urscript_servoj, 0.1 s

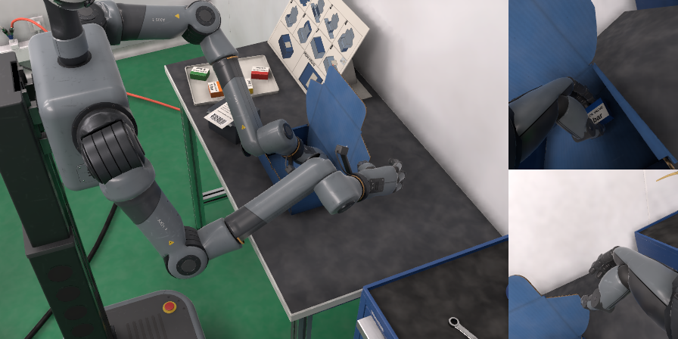R joints 13 14 3 102 38 -52 50, 674 -210 207, 37 80 -48, 90 -43 -2, 46, tips 17 15 123, 26 78 125, 6 78 125, -15 79 121. L joints 79 23 -112 85 35 -55 113, 584 -52 23, 0 0 -100, -100 0 0, 36, tips 17 -20 123, 26 -73 125, 6 -73 125, -14 -43 57. Torso joints 764. Base. Camera 51 -1138 1271, 22 67 -70, 94 -33 -2
servoj([0.2281, 0.2383, 0.0453, 1.7853, 0.6629, -0.9022, 0.8680]) # right
rq_move(133) # right
set_thumb([0.017, 0.015, 0.123]) # right
set_index([0.026, 0.078, 0.125]) # right
set_middle([0.006, 0.078, 0.125]) # right
set_ring([-0.015, 0.079, 0.121]) # right
servoj([1.3705, 0.3997, -1.9543, 1.4906, 0.6051, -0.9543, 1.9726]) # left
rq_move(158) # left
set_thumb([0.017, -0.020, 0.123]) # left
set_index([0.026, -0.073, 0.125]) # left
set_middle([0.006, -0.073, 0.125]) # left
set_ring([-0.014, -0.043, 0.057]) # left
set_torso([0.764])
set_base([0.000, 0.000, 0.0000])

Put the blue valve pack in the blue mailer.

set_thumb([0.017, 0.016, 0.123]) # right
servoj([1.3678, 0.3941, -1.9537, 1.4872, 0.6041, -0.9567, 1.9744]) # left
rq_move(198) # left
set_thumb([0.019, -0.037, 0.120]) # left
set_index([0.025, -0.063, 0.123]) # left
set_middle([0.006, -0.064, 0.121]) # left
set_ring([-0.013, -0.043, 0.057]) # left
